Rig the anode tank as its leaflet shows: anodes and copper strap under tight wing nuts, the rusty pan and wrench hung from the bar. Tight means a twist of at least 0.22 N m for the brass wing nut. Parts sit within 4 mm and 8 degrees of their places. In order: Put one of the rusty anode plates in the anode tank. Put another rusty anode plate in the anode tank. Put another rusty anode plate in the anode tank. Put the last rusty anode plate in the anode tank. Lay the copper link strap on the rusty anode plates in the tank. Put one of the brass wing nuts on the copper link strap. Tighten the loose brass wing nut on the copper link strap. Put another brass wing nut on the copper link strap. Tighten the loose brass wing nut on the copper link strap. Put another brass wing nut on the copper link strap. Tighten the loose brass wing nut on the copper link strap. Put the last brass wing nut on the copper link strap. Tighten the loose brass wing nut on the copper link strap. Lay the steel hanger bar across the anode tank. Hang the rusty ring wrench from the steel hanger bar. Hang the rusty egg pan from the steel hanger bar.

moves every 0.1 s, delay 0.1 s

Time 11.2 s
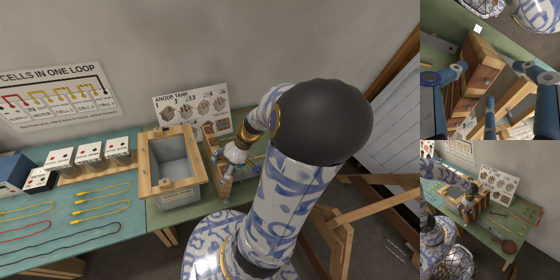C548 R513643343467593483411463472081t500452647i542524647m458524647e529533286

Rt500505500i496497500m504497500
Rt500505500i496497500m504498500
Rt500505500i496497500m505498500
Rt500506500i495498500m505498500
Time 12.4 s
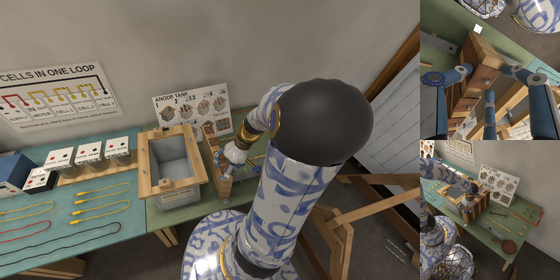C548 R513643343467593483411463472053t500458647i526515647m473516647e529533286

Ri495497500m504497500
Ri495497500m504497500
Ri495497500m505497500
Ri494496499
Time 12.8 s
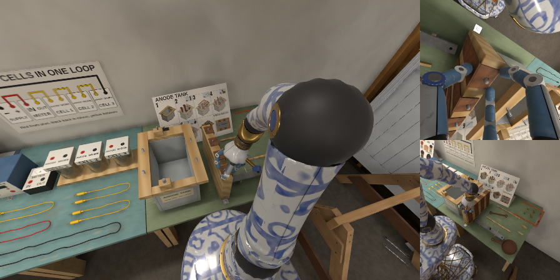C548 R513643343467593483411463472047t500458647i522514647m478513647e529533286

Ri494496499m505497499
Ri494496499m505497499
Ri495496499
Ri495496500m504496500
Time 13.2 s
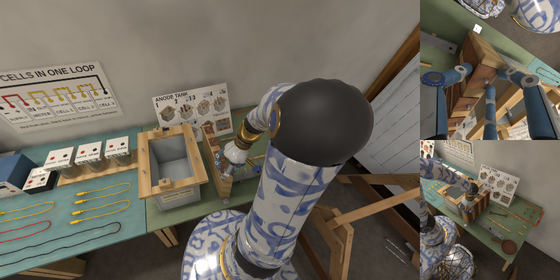C548 R512642343467593483411463472041t500458647i518512647m482512647e529533286

Rt500501499i495495499m504496500
Ri495495499
Ri494495499m505495499
Ri494495499m506495499
Ri494494499
Rt500501500i494494499m506495499
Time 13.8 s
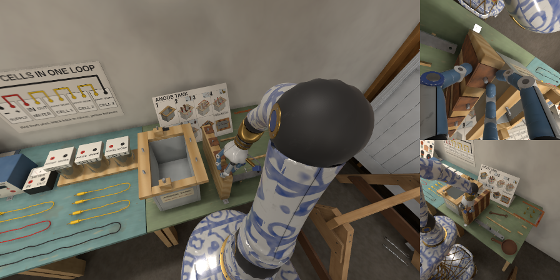C548 R512642343466593483411463472036t500458646i514511648m485511648e529533286

Rt500500501i493493498m506494498
Ri493493498m507494498
R501502501i493493498m507493498
R501494501t500501499i493493498
